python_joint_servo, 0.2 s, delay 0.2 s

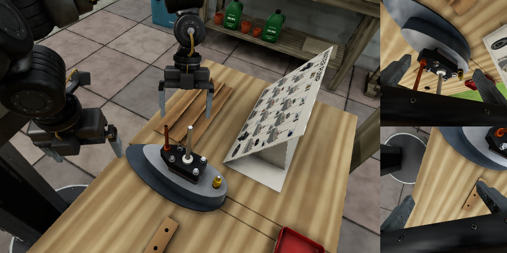R joints 112 -5 -83 117 -79 18 -80, 339 57 1047, 0 10 -99, 90 43 5, 110. L joints 102 62 -92 123 -68 12 85, 466 285 994, 15 -41 -90, 94 34 0, 110. Torso joints 706. Base. Camera 602 -128 1468, -18 61 -77, 94 34 5
right.servo_j([1.953, -0.081, -1.443, 2.038, -1.386, 0.320, -1.393])
right.gripper.move(0.110)
left.servo_j([1.772, 1.087, -1.610, 2.146, -1.183, 0.211, 1.486])
left.gripper.move(0.110)
torso.move(0.706)
base.move(0.000, 0.000, 0.000)

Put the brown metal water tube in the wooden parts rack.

right.servo_j([1.927, -0.064, -1.467, 2.018, -1.344, 0.248, -0.797])
left.servo_j([1.771, 1.088, -1.611, 2.146, -1.182, 0.211, 1.485])
